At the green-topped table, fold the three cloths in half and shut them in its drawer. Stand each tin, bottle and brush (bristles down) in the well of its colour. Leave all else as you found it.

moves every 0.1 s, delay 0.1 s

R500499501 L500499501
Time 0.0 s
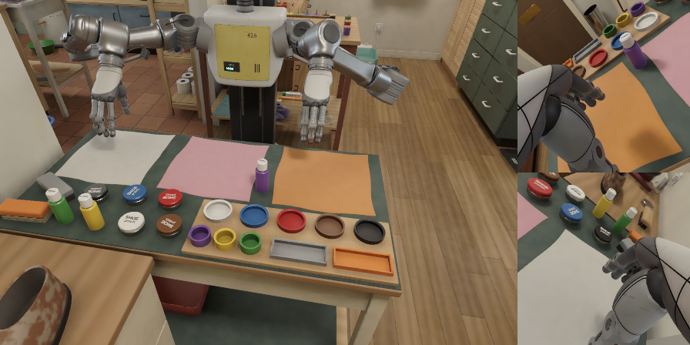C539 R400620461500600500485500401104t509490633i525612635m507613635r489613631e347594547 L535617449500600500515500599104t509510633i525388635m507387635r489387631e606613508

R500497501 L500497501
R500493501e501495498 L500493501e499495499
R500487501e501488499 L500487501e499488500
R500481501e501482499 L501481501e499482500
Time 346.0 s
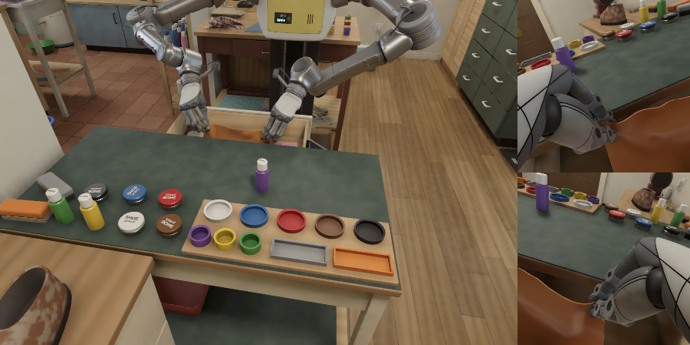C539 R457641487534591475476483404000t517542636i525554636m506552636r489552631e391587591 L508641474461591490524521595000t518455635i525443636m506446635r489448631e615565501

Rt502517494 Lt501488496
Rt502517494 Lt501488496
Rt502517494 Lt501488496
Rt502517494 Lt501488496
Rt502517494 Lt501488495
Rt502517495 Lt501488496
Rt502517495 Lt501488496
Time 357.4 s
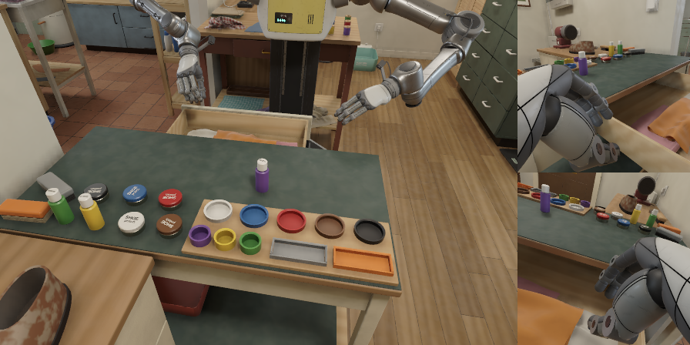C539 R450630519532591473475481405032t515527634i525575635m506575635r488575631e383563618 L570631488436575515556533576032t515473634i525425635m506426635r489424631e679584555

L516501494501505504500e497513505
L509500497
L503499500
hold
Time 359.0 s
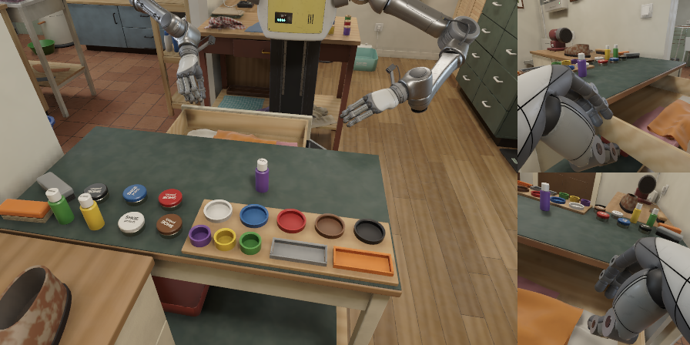C539 R450630519531591474475481405032t515527634i525575635m506575635r488575631e383563617 L572631487434573518558534574032t515473634i525425635m506426635r489424631e678589557

R502501493502500503500 L470496504499494494500
R503502493502500503500 L468496504499493493500
R503502493502499503500 L469496504499493493500
R502503493502499503500 L472496503498493494500
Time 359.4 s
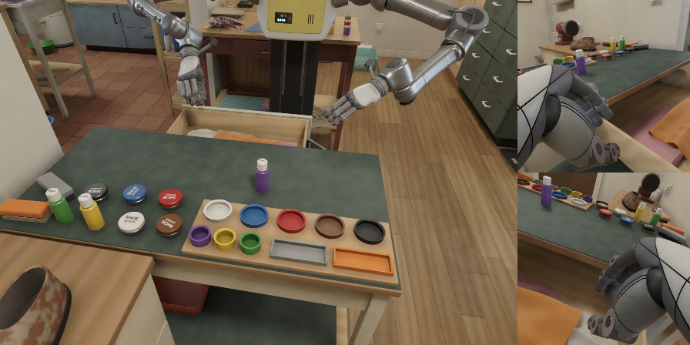C539 R451631515527593477476483404032t515527634i525575635m506575635r488575631e383567613 L559630487440579511554529579032t515473634i525425635m506426635r489424631e675578546

R503503493502499503500 L473496504498494493500e469447454
R503503492501499503500 L472497504499493492500
R504504492502499504500 L472499503499492491500
R504505492502500504500 L472499503499493491500
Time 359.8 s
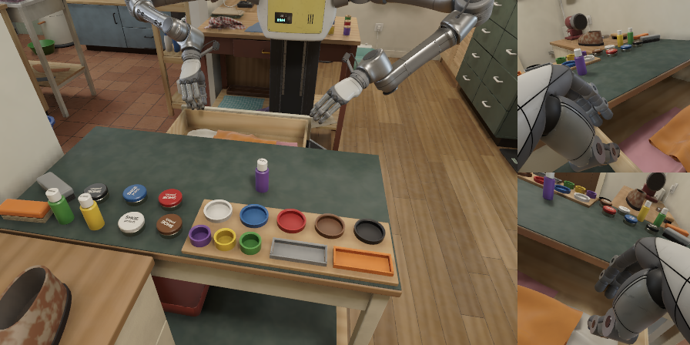C539 R452633512523595480479485403032t515527634i525575635m506575635r488575631e384571608 L547629488447584504548526584032t515473634i525425635m506426635r489424631e664557527

R505506491502500504500 L472501503499493490500
R505507491502499504500 L472503503499492490500
R505508490503499505500 L471506502499491489500
R506510490503499506500t500499500i500501500 L469511502500491488500e441495472
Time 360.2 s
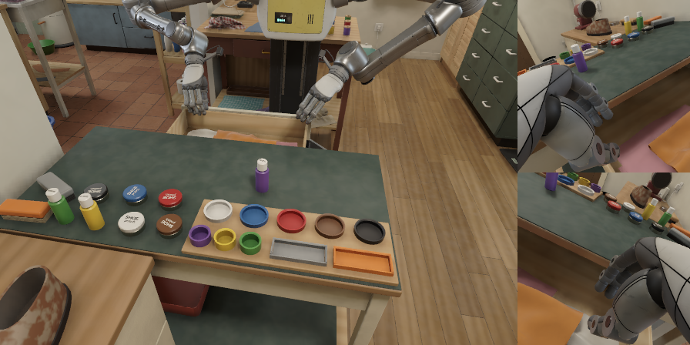C539 R454636508518597483480487403032t515527634i525575635m506575635r488575631e386576601 L536630488458591498541521589032t515473634i525425635m506426635r489424631e645546513

R506512489503499506500m500501500 L468516503501490487500t500501500m500499500
R507514488503499506500 L468519503501490486500
R507515488503499506500 L469521503500491486500
R507516489504499506500r500501500 L470523503501491487500e431502488
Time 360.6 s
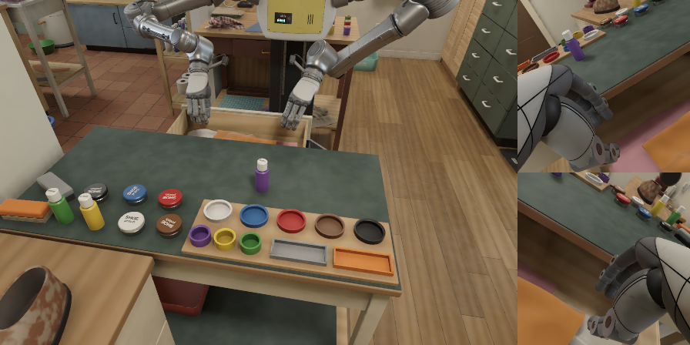C539 R455641503511599488482490402033t515526634i525576635m507575635r488575631e389583593 L525636488474596494532514594033t515474634i525425635m506425635r489424631e620544502

R506515490503500506500 L472524502501491488500i500499500r500499500
R506516491502500505500 L475524502501492489500
R506516493502499504500 L479523503501494491500
R504515494502499503500 L484522503501495494500e465514501
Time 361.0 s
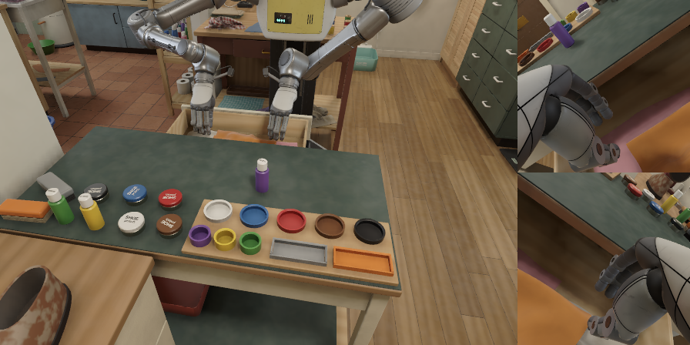C539 R457650499502600493484494401033t515526634i525576635m507576635r488576631e393589585 L513648488494600494521508598033t515474634i525424635m506425635r489423631e594546499

R503513497501500503500 L490519502501497496500
R502512499 L495516501
R502512500 L498514501500499499500
R502512501 L500513502
